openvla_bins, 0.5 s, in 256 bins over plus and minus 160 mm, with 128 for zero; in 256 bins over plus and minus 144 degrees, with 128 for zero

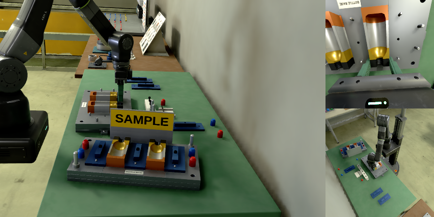R -174 -51 1442, -6 92 38, -12 -38 92, 50. Base. Camera 1412, 6 -93 -37

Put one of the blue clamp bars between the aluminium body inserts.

128 126 127 128 128 128 143 128 128 128
